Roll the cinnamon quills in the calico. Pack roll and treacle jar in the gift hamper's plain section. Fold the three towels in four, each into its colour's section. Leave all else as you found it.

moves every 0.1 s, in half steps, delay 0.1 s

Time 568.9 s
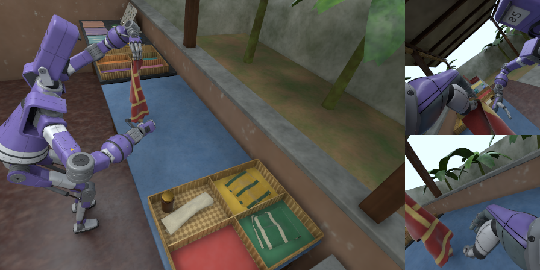C542 R436713504462548579589497545039t515520624i521574625m504575625r487575621e398680390 L419639558517583446476556579000t515457622i521443625m504446624r487449622e348654596

R499500502507516509500e501480498 L498502499502516501500
R498502499506512506500 L499502497502512501500
R497500501504508505500 L500500500500510500500
R497500501502504504500 L500500500500506500500m501502499
hold
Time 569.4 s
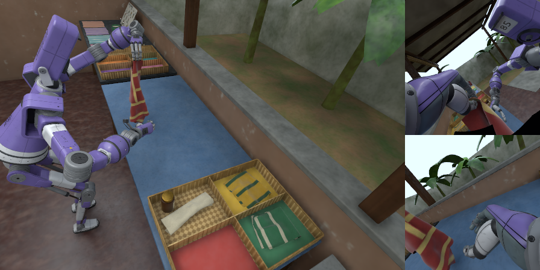C542 R435713504468543585593500536039t515520624i521574625m504575625r487575621e397677389 L418640558511583445485556581000t515457622i521443625m504446624r487449622e352652593

hold
hold
hold
hold
hold
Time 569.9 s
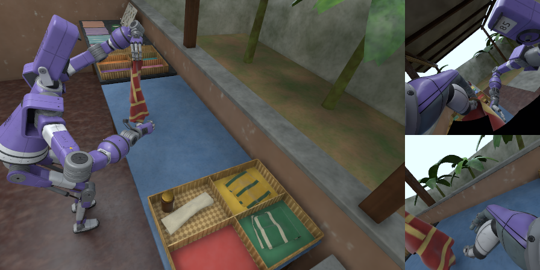C542 R435712504468542585593500536039t515520624i521574625m504575625r487575621e397677389 L418640558510583445485556582000t515457622i521443625m504445624r487449622e353652592

hold
hold
hold
hold
hold
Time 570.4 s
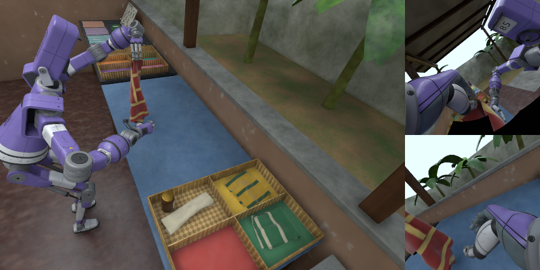C542 R435712504468542585593500536039t515520624i521574625m504575625r487575621e397677389 L418640558510583445485556582000t515457622i521443625m504445624r487449622e353652592

hold
hold
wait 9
R501500503502498501500t500499500r500501500
R502500504501496503500t500498500i500501500m500501500
R504498505501492505500e508500507
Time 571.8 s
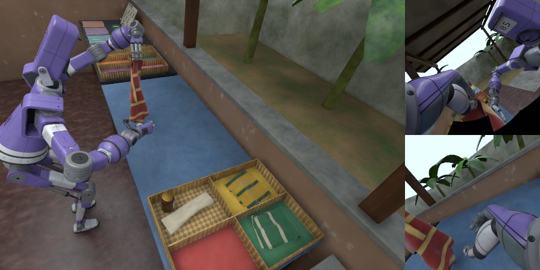C542 R435712505467542585593500536039t515520624i521574625m504575625r487575621e397677389 L418640558510583445485556582000t515457622i521443625m504445624r487449622e353652592

R505494507504488505500t500498500i500502500m500502500r500501500
R507486511509482505500r500501500e509524512
R506486513509478508500t500498500i500502500r500502500e514528520
R509480517511474509500i500501500
R509482519510472511500i500501500m500501500r500502500
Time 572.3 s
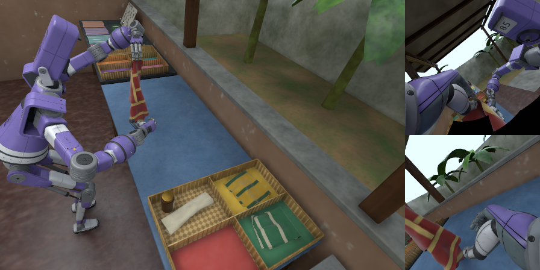C542 R436709507452535581586503550044t515517624i521577625m504577625r487577621e400681392 L418640558510583445485556582000t515457622i521443625m504445624r487449622e353652592

R510482522512470512500i500501500e526540543
R509480524512470512500t500499500m500502500e526546550
R509482524512468512500i500501500r500501500e529546561
R508480526512468512500t500498500i500501500r500501500e528542567
R507482527512470512500i500501500e528538572
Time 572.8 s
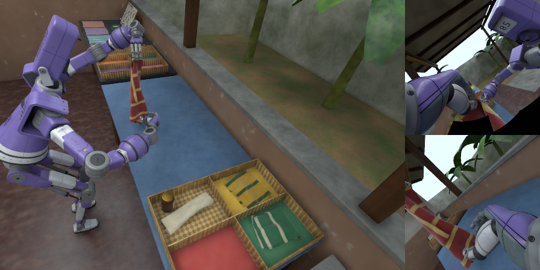C542 R438703513426519564566505575047t515516624i521578625m503579625r487579621e408694408 L418640558510583445485556582000t515457622i521443625m504445624r487449622e353652592

R506484529512470512500t500498500i500502500m501501500r500502500e526534578
R505482531510470511500e525528584
R502482532510472511500m500502500e522522585
R501486531508476510500t500499500i500501500e517518582
R499486530507478509500t500499500i500501500r500501500e513512577
